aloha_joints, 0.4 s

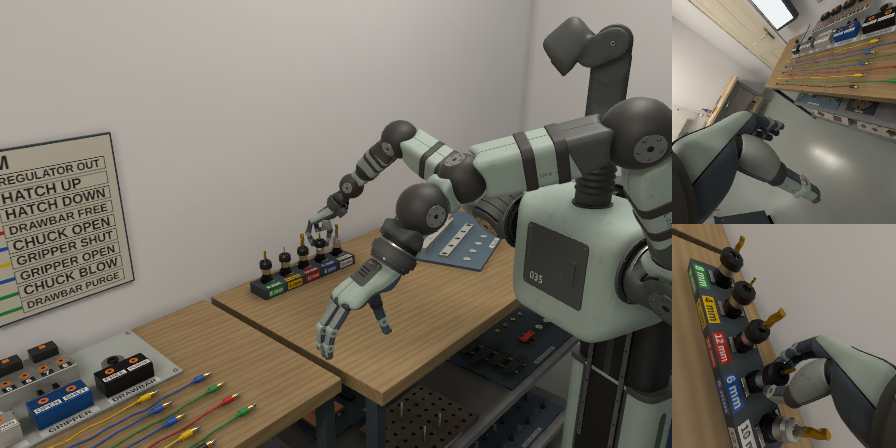R joints 141 51 -72 75 -41 -6 -7, 284 -742 949, 0 1 -100, 73 -69 0, 27, tips 12 19 105, 20 60 106, 5 58 105, -9 34 50. L joints 153 1 31 91 32 -25 0, 570 72 1155, 0 0 -100, -100 0 0, 81, tips 13 10 103, 18 -89 104, 3 -89 105, -11 -90 102. Torso joints 743. Base. Camera 872 690 1579, -38 -86 -35, -91 42 -3
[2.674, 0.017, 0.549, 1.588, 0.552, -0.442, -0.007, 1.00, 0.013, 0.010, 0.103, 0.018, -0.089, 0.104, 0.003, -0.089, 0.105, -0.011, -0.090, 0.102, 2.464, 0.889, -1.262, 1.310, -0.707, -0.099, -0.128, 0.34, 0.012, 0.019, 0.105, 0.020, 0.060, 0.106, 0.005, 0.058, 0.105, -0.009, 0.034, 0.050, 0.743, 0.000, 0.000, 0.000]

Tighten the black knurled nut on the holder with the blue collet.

[2.675, 0.016, 0.550, 1.589, 0.552, -0.443, -0.005, 1.00, 0.013, 0.010, 0.103, 0.018, -0.089, 0.104, 0.003, -0.089, 0.105, -0.011, -0.090, 0.102, 2.313, 0.664, -0.972, 1.433, 0.021, -0.239, 0.698, 0.17, 0.014, 0.021, 0.104, 0.019, 0.056, 0.105, 0.005, 0.058, 0.104, -0.009, 0.035, 0.050, 0.743, 0.000, 0.000, 0.000]
